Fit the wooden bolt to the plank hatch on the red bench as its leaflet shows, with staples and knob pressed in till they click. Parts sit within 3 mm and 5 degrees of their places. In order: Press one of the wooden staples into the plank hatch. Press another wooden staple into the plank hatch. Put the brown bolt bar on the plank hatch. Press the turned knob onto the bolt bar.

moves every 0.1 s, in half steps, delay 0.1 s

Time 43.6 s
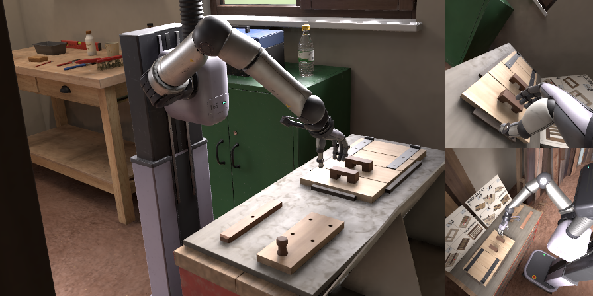C521 R562631559498600506577498564052t513507605i517571606m503572605r490571602e492540536

R428502448498546502500
R430500447498546500500
R430502449496546501500
R429502452496546503500
R427504454498546502500
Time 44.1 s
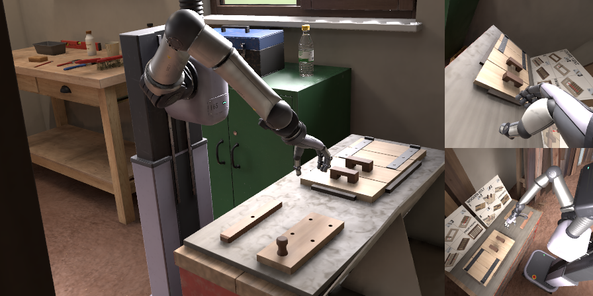C521 R547632548499600505594499535052t513507605i517571606m503572605r490571602e477535531

R427504454498546502500
R429504454498546500500
R431506451496546501500
R431506451496548503500e431500490
R428508450498548502500
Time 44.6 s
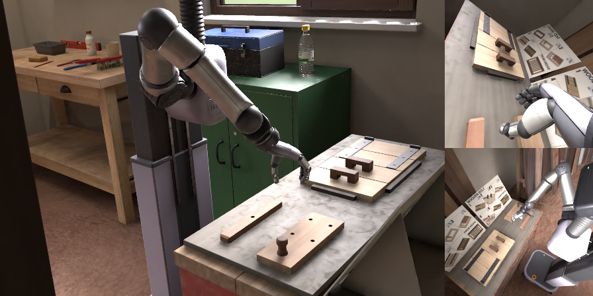C521 R531633537500600503600500500052t513507605i517571606m503572605r490571602e460532528

R428506450498546502500
R426508450498546502500
R429508452496546503500
R431508451496546503500
R430508449496546501500
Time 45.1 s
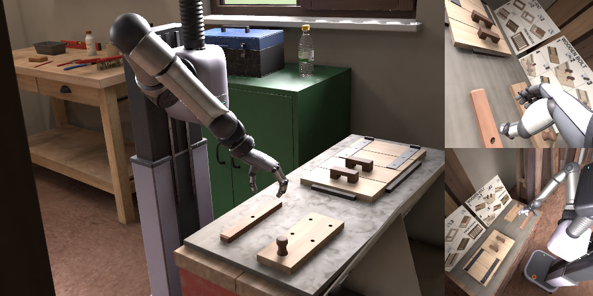C521 R516635526500600502594501467052t513507605i517571606m503572605r490571602e445534526

R430514447498546500500
R426524448498544500500
R423540444498542502500
R424552446498536502500
R444554459498526502500
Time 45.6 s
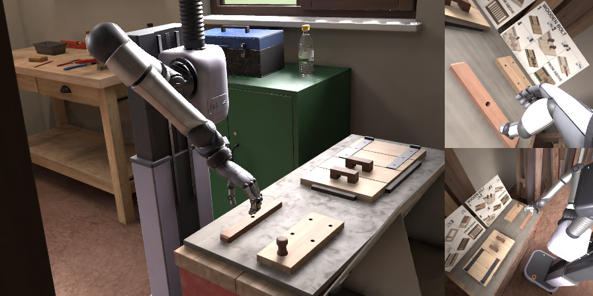C521 R500640515500600501580500440052t513507605i517571606m503572605r490571602e433540526

R468550477
R488540492
R495532497
R498524498
R500518500
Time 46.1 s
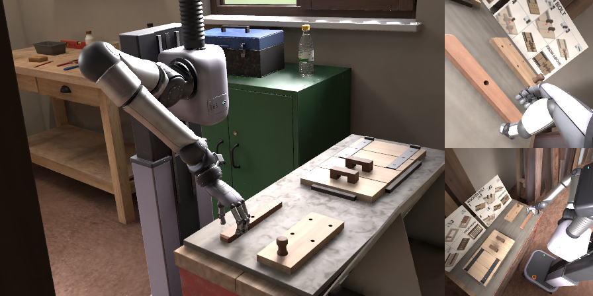C521 R496649512500600501576501436052t513507605i517571606m503572605r490571602e429548522

R500512500
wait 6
R502500502
hold
hold
hold
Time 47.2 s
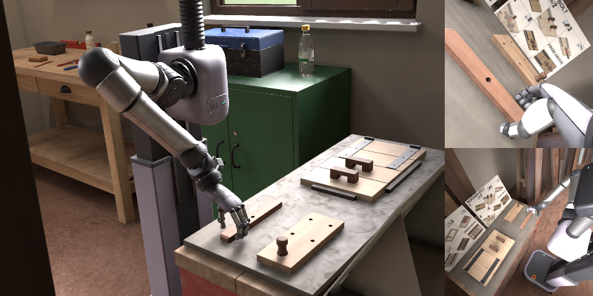C521 R496651512500600501577501436052t513507605i517571606m503572605r490571602e429550522

R504502497t499503500i500497500m500496500r500496500
R503504495t499504500i500496500m500495500r500495500
Ri500495500m500495500r500495500
Rt500504500i500496500m500496500
Rt500504500m500499500
Rt501513498i500493499m500496499
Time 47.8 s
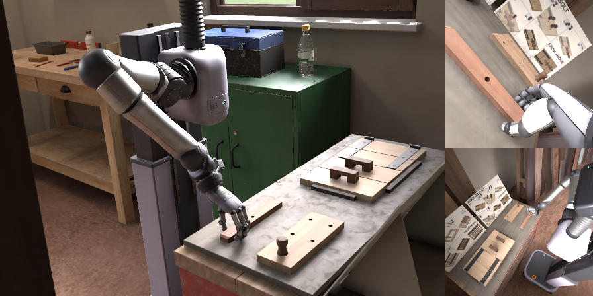C521 R496651511500600501577501436041t512512605i517566606m503566605r490566602e429551521

Rt500503500i500497500m500498500
Rt500498500i500501500m500501500
Rt500508501i501495501m500494501r500493501
Ri501495501
Rt500510500m500493500r500492500
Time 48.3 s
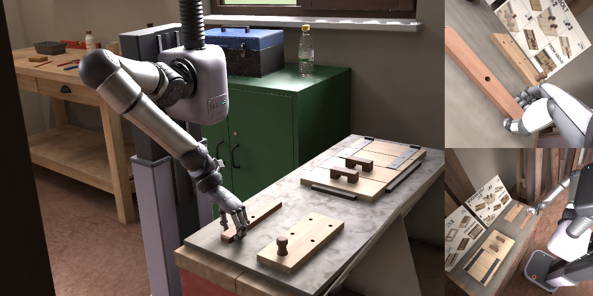C521 R496651511500600501577501436033t513517605i518562606m503563605r490564602e429551521

Rt500511498i500494500m500492499r500494499
R500500500t500516497i500493500m500491499r500491498
Rt499518496i499493500r500490497
Rt499521495i499493499m500493498r500489497
Rt498523495r501489496
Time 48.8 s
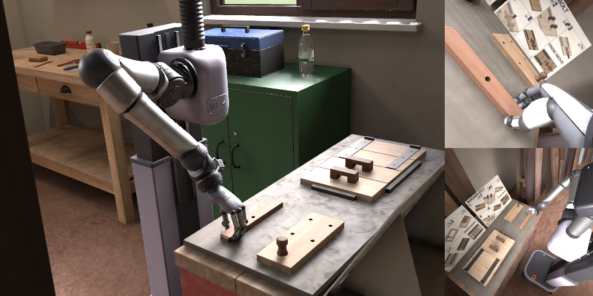C521 R496651511500600501577501436025t513520606i518558607m503558607r489557602e429551521

Rt497524494
hold
hold
R502498500
R502492500
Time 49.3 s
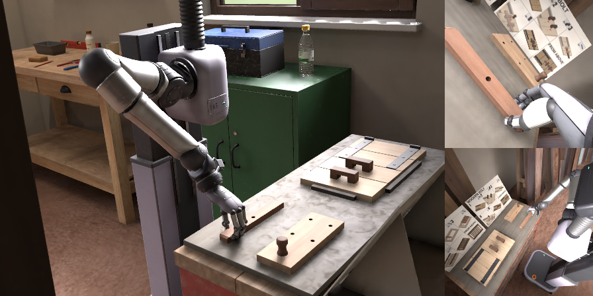C521 R496651511500600501577501436025t512520607i518558607m503557607r489556602e430550521

R502486500
R502478500
R502474500
R500470502
R500466502e497470517
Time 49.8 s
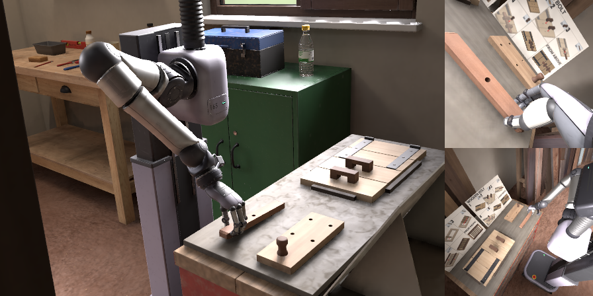C521 R496647510500600501577501436025t512520607i518558607m503557607r489556602e430546523

R498464502
R498462502
R500462502
R500472502
hold
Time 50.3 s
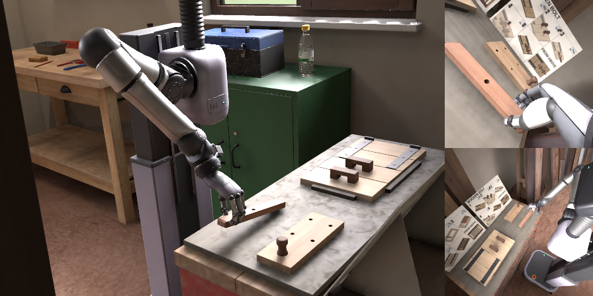C521 R496640510500600501576501436025t512520607i518558607m503557607r489555601e430539527

hold
hold
hold
R515496505502500498500
R528494509506498497500
R543492515509496494500
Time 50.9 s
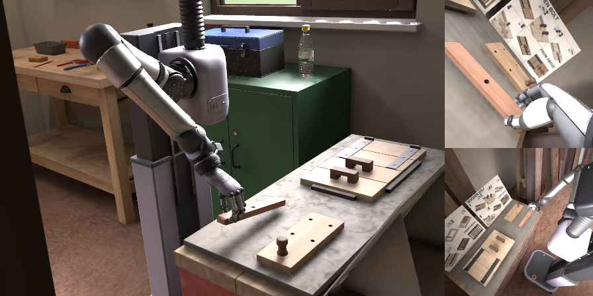C521 R497640511500600501577500436025t512520607i518558607m503557607r489555601e431538527

R554490519511494494500
R563488521513492494500
R569488524513492492500
R569490524513494492500
R567494525511494494500
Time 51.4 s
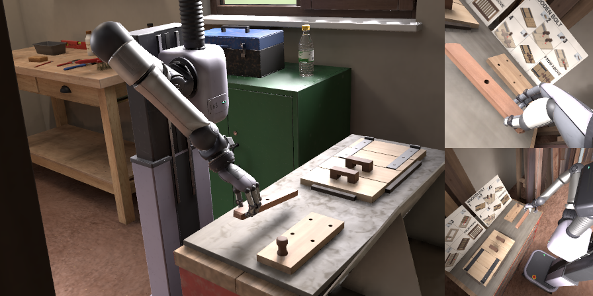C521 R508638515504600509579502439025t512520607i518558607m503557607r489555601e440538525

R567496523509496494500
R568498527
R568502527504498497500
R566504527e557514490
R565506525504498497500
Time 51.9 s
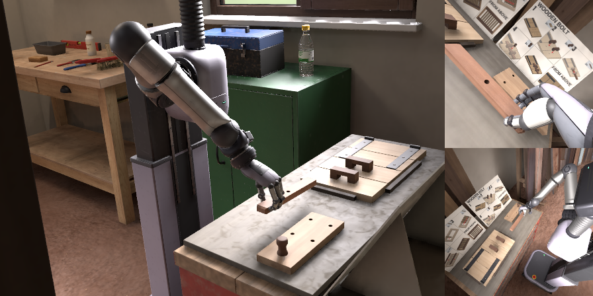C521 R521638519506599514581503441025t512520607i518558607m503557607r489555601e449538523

R565506523
R567504523
R565504525502500498500
R555504523
R542502517502498498500
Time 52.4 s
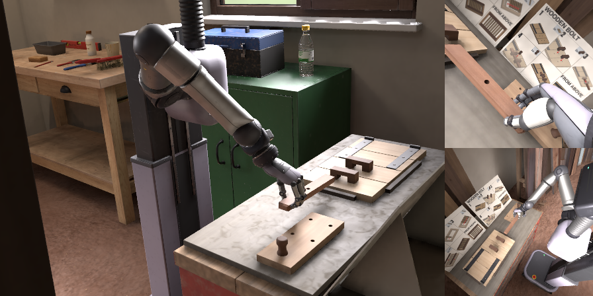C521 R535639524507599516581503442025t512520607i518558607m503557607r489555601e464540523

R524500510
hold
hold
hold
hold
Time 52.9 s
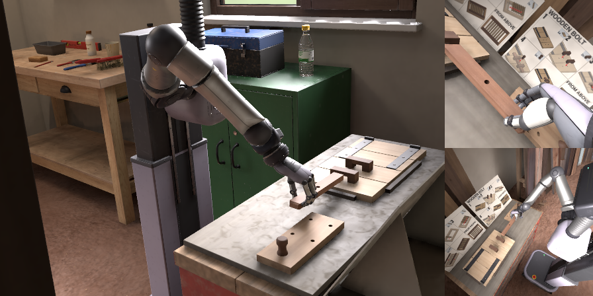C521 R539640525508598516582503443025t512520607i518558607m503557607r489555601e467541523

R501506508
R502514512500498498500
R505520517
R507522517
R509520517
R508518513
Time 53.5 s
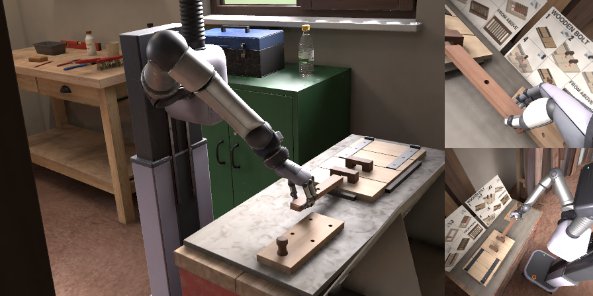C521 R540642527508598516582503443025t512520607i518558607m503557607r489555601e468544521

R508514509
R505512507
hold
hold
hold
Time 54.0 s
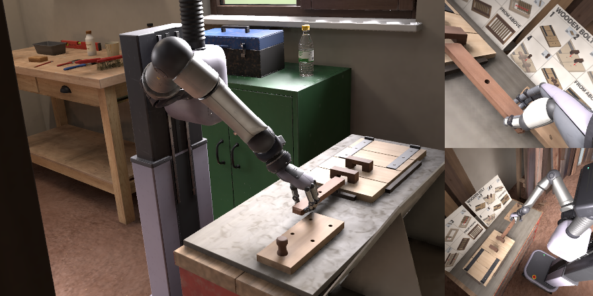C521 R541646529508598516582503443025t512520607i518558607m503557607r489555601e470547520

hold
R501500504498498500500
R503500506
R506500509
R508500511
R511500514
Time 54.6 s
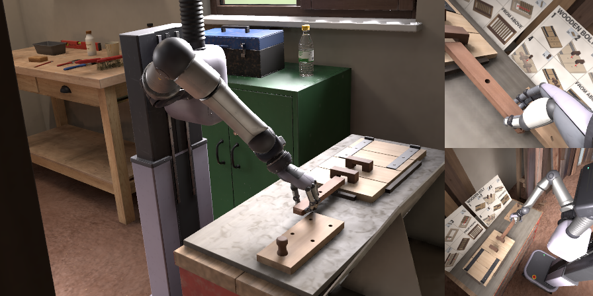C521 R542646530508598516583502444025t512520607i518558607m503557607r489555601e471548520

R513498516
R516498520
R516498524
R519498527e519506503
R521498529
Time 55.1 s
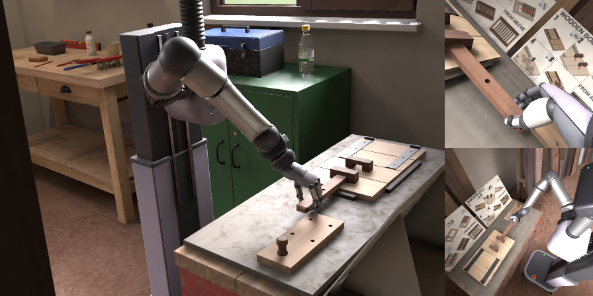C521 R545646533508598516583502444025t512520607i518558607m503557607r489555601e475548521

R524498532
R526500532
R528498534
R528498534
R528496534
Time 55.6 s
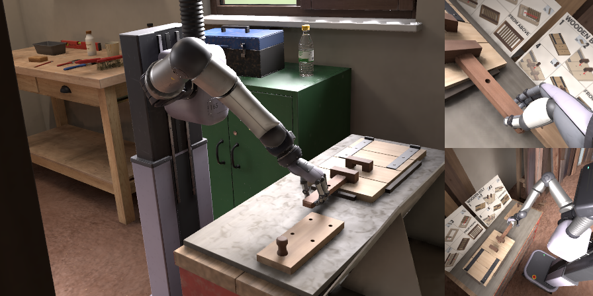C521 R550646539508598516583502444025t512520607i518558607m503557607r489555601e481548523

R524498532
R517500525
R509500515
hold
hold
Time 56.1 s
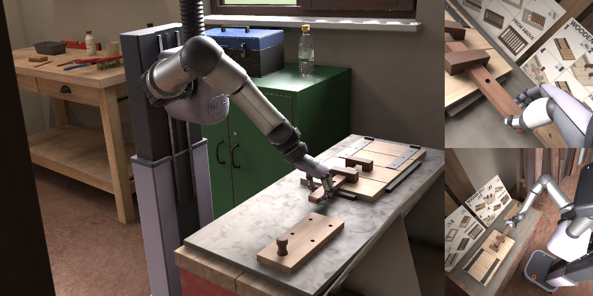C521 R554646543508598516583502444025t512520607i518559607m503557607r489555601e485549525

R505498505
R510498510
R515498516
R520500519
R520498521
R520498521
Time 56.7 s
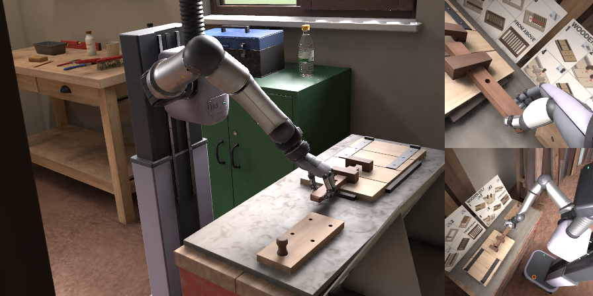C521 R555646545508598516583502444025t512520607i518559607m503557607r489555601e487549527

R518498523
R521498527
R526498532
R529498536
R533500539
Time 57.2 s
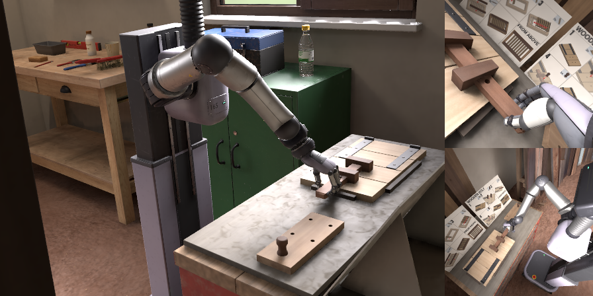C521 R560646551508598516583502444025t512520607i518558607m503557607r489555601e493549531

R534500541e532510521
R536498544
R534498543
R529498540
R524498530
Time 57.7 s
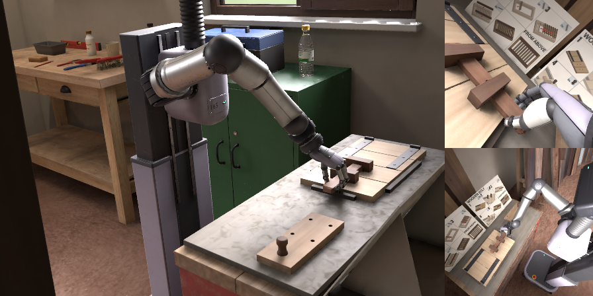C521 R567646559508598516583502444025t510520607i518558607m503557607r489555601e500550536

R514498520
hold
hold
hold
hold
hold
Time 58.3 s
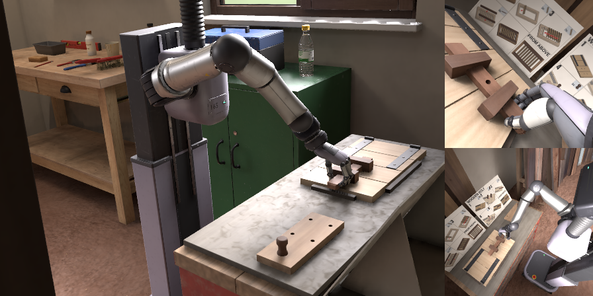C521 R570646562508598516583502444025t510520607i518559607m503557607r489555601e502550537

hold
hold
hold
R501500504
R503500506
R503500508
R503500508
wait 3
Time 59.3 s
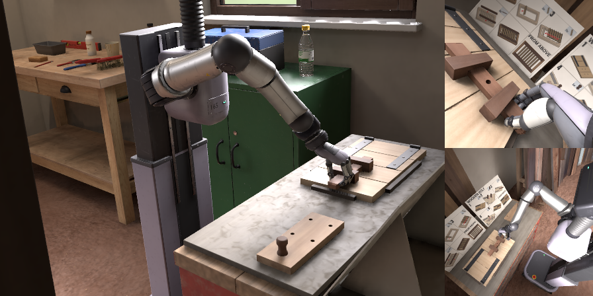C521 R570646562508598516583502444025t510520607i518559607m503557607r489555601e503551538

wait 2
R501500506
hold
R503500506
hold
R501500504
hold
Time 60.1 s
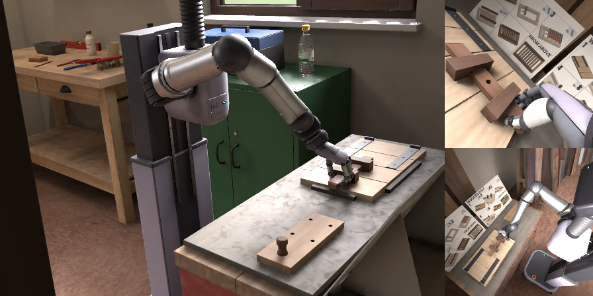C521 R570646563508598516583502444025t510520607i518559607m503557607r489555601e503551538

hold
Rt501504499i500496499m500497499r500501500
Rt500499500i500499500m500499500r500499500
Rt500499500i500501500m500501500r500501500
Rt499498500i500503500m500503500r500502500
Rt500497500i500504500m500504500r500504500
Rt500493499i500506499m500507499r500507500
Rt501490498i500509498m500513499r500516500
Rt502490498i500510498m501513499r501515501
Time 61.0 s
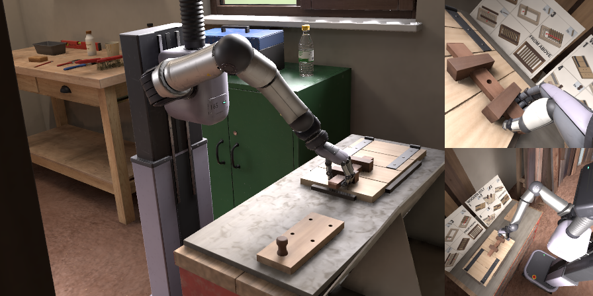C521 R570646563508598516583502444042t511512606i518566606m503566606r489565602e503551539

Rt502494499i500506499m501507499r501509500
Rt501498500m501500500r500501500
Rm500498500r500498500
Rt500501500i500499500
R500496500
R498490500
R498482498
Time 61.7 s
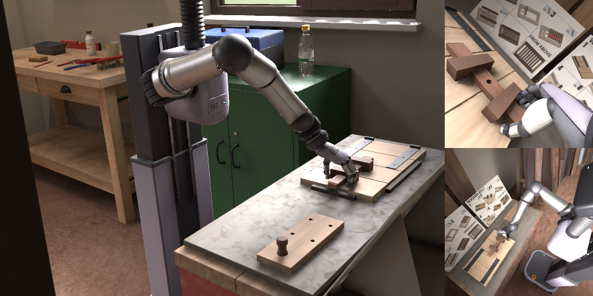C521 R570646563508598516583502444052t513507605i518571605m503572606r489572602e503551539

R496472499
R495464497
R495458497
R497462496
hold
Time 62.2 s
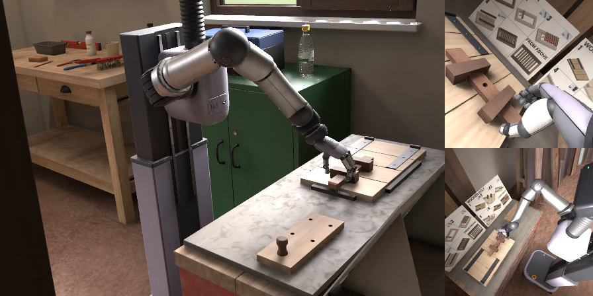C521 R570641562508598516583502444052t513507605i518571605m503572606r489572602e501546539

hold
hold
hold
R479480475498498500500
R460464448496496501500
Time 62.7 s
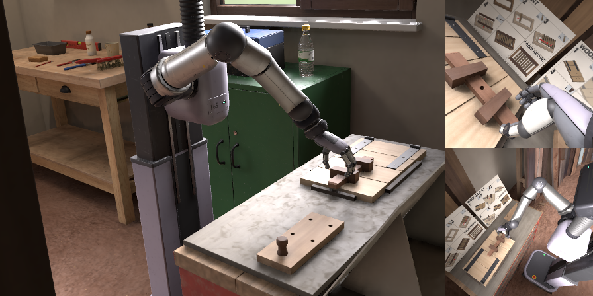C521 R569638561508598515583502444052t513507605i518571605m503572606r489572602e499544539

R445458418494494503500
R441466407492494503500e420466463
R442480401492494503500
R445490398492494503500
R445494398
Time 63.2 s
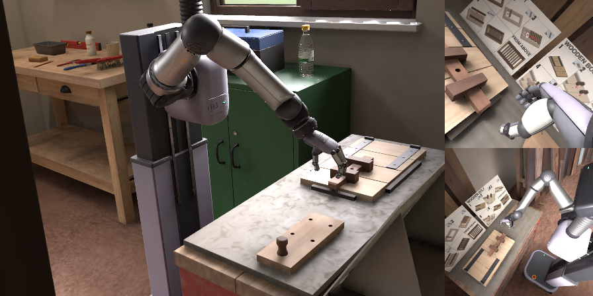C521 R558631543506599511585501448052t513507605i518571605m503572606r489572602e483537532

R444496400494496503500
R444496402494496503500e438492480
R444496402492496503500
R442498403492496503500
R441500405494496503500
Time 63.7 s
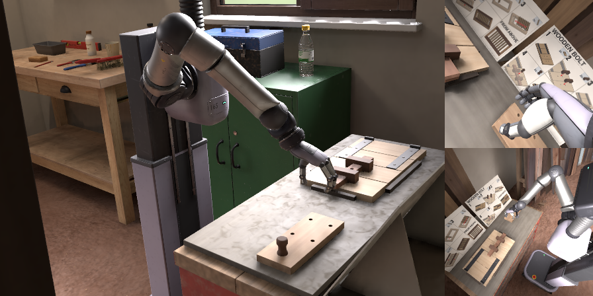C521 R546631522504600507587500450052t513507605i518571605m503572606r489572602e471535528

R441498405494494503500
R440496403494494503500
R442494403492496503500
R442492403492496503500
R443494404492496503500
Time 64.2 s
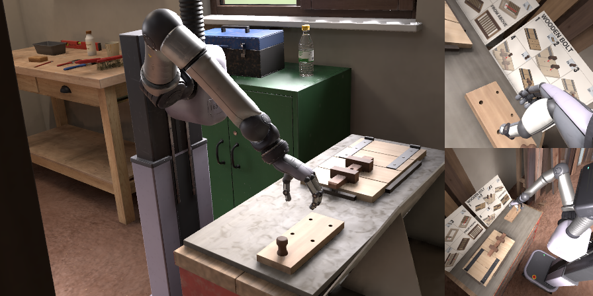C521 R535631504502600504588500453052t513507605i518571605m503572606r489572602e465533528

R441500405494496503500
R443518406494496503500
R446534414496498503500
R463542439
R480538467
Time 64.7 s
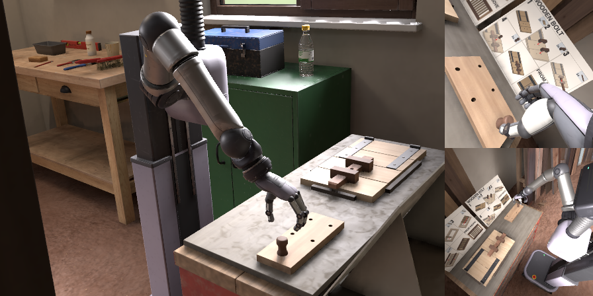C521 R523635484500600501590500456052t513507605i518571605m503572606r489572602e463536525

R495530493
R500524502
R501520504
R500516502
hold
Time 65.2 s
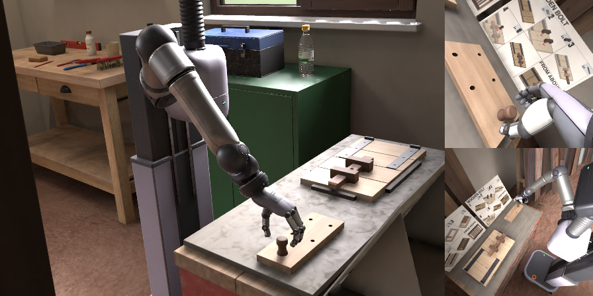C521 R522640482500600501590500456052t513507605i518571605m503572606r489572602e462541522

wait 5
R501498504
hold
hold
hold
R502500500t500503500i500496500m500496500r500496500
R502502500t500509500i500495500m500495500r500495500
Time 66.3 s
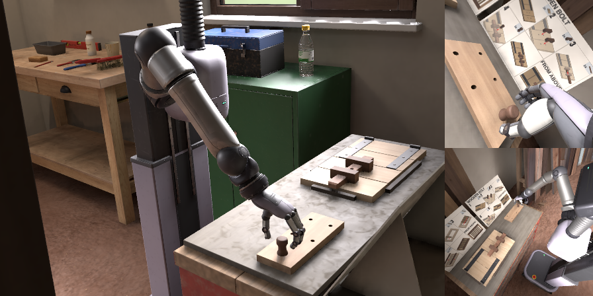C521 R522641483500600501590500455050t513508605i518570605m503571606r489571602e461542521

R502504500i500495500m500495500r500495500
Rt500503500i500495500m500495500r500495500
R500500500i500499500m500499500r500496500
Rt500508498i500495499m500497499
Rt500502500i500498500m500498500
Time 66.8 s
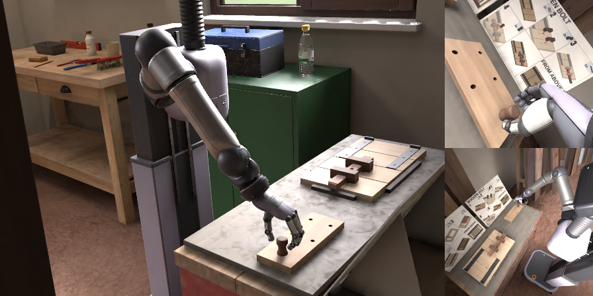C521 R523641482500600501590500456038t513514605i518565605m503565606r489564602e462542521

Rt501510498i500494499m500496499
Rt500508500i500494501m500493501
Rt500512500i500494501
Ri500494501m500493501
Rt500510500i500494500m500492499
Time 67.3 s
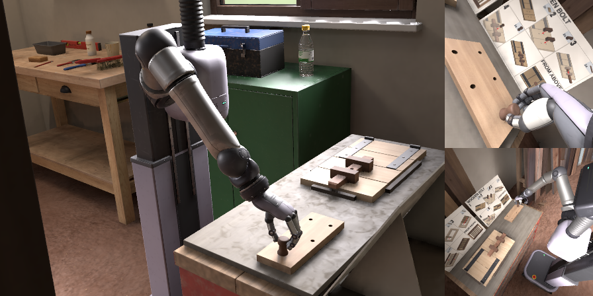C521 R523641482500600501590500456019t513526605i518557606m503557606r489563602e462542521

Rt500515498i501493500m500491499
Rt501520495i500492499m500491498
Rt501523493m500490497
Rt499520494
Rt498517495
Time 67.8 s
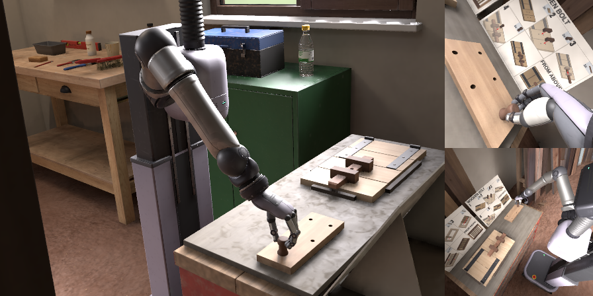C521 R522641482500600501590500456016t512527606i519556607m502555607r489563602e462542521

hold
hold
R502496502
R502492502
R502486502
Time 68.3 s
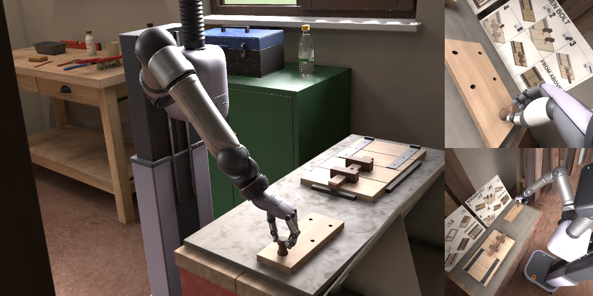C521 R523641482500600501590500456016t511527606i519556607m502555607r489563602e462542521

R502480502
R502474502
R502466502e520470521
R500458500
R498454500
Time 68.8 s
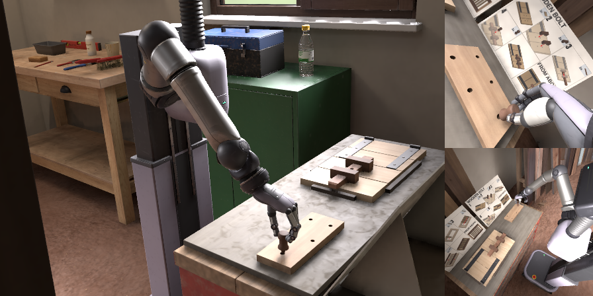C521 R523636482500600501590501456016t510527606i519556607m502555607r489563602e465537525

R498464500
hold
hold
R500496502
hold
hold
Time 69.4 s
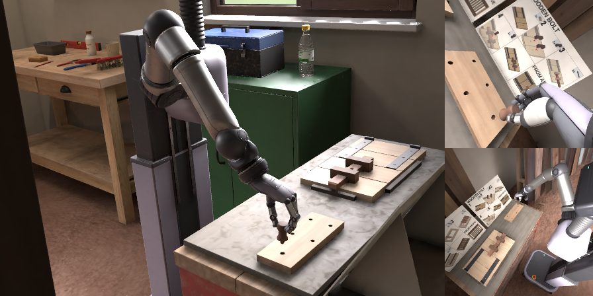C521 R523631482500600501590500455016t510527606i519556607m502555607r489563602e466533528

R512494520
R523488539
R540482566500502498500
R551478584498504498500
R560478597
